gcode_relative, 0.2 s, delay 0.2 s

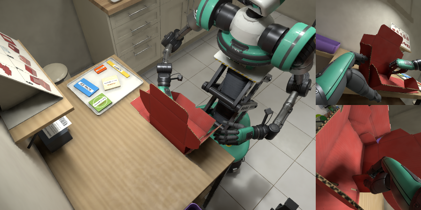R 532 -88 872, 56 -1 -83, 28 95 17, 0, tips 15 40 123, 20 52 125, 5 51 125, -12 52 120, -28 49 109. L 403 161 893, 30 -92 -25, -88 -17 -45, 96, tips 15 13 123, 21 -107 124, 4 -106 125, -13 -107 121, -28 -104 102. Base. Camera 965 362 1785, -41 -44 -80, -71 70 -3

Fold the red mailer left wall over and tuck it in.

T2 G91 G1 X9.4 Y-8.9 Z3.1 A1.2 B-1.4 C0.1 S96.0
